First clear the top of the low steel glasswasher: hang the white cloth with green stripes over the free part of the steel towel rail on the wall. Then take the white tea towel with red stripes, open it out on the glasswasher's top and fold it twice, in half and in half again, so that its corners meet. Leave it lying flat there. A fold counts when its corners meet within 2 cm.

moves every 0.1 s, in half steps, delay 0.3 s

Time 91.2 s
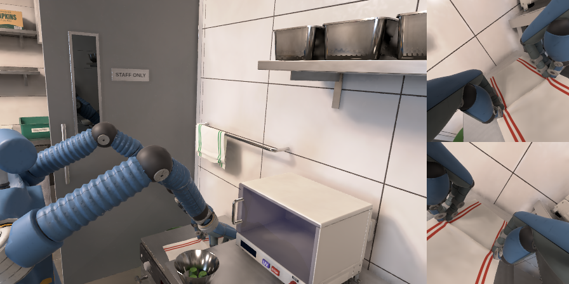C513 R518706552500600500586500550000t525567698i536583701m507579698r478581694e456564459 L494706600500600500407500462000t526433698i538418700m507422698r478419694e386567559

hold
hold
R496498501500500500500 L498496500
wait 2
R498498498
hold
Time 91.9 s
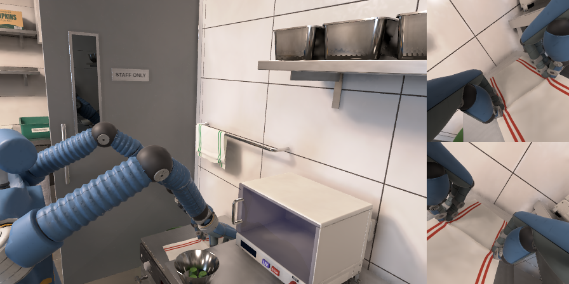C513 R518706552499600500586500550000t525568698i536583701m507579698r478581694e456564459 L494706600500600500407500462000t526433698i538418701m507423698r478419694e386567559

R496496499
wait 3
Rm501495497
Rt504524490i500484494m501498498r500502500 Lt503475490i498514494m500503498r500498500
Rt503507496i500497497m500507500r500509500 Lt502493496i499499499m500492500r500492500
Rt502490500i500509499m500514502r500510499 Lt501509500i500492499m500487501r500486500
Rt501486501i500512500m500514502r500511499 Lt501514501i500488501m500490501r500489500
Ri500509500r500508500 Li499487501m500489501r500492500
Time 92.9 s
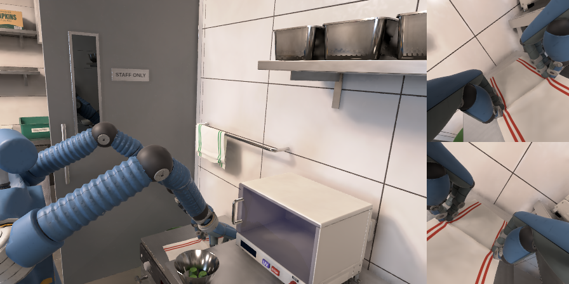C513 R518705552499600500586501550000t525568697i537584701m507580698r478582694e456564459 L494705600500600500407500462000t526432697i538417701m507422698r478418694e385567558

Ri500505500m500504500 Lt500507501i499494500m500493501
Li500498498
hold
hold
Rt500499500i500501500m500501500r500501500 Lt500502500i500499501m500498500r500499500
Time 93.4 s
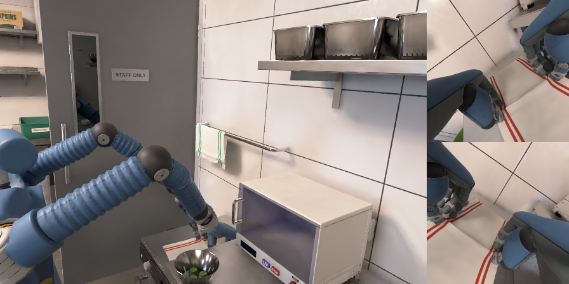C513 R518705552499600500586500550015t526554698i537595700m507596699r478596693e456564459 L494705600500600500407500462015t527446698i537404700m507405699r478403694e385567558

R498494498t500490500i500509500m500509500r500510500 L496492501t500510500i500491501m500490500r500490500
R498490498t500485500i500515500m500515500r500513500 L494488501t500515500i500486501m500485500r500487500
R497488496r500513500 L494488501i500488500r500488500
hold
hold
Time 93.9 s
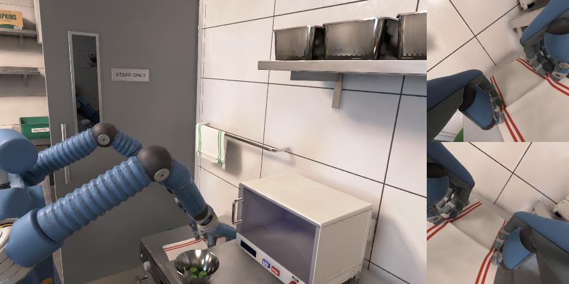C513 R518705552499600500586500550027t526549698i537601700m507601699r478602693e456564459 L494705600500600500407500462028t527452698i537398700m507398700r478397694e385566558

L498496500
hold
hold
hold
R496498501 L496498501
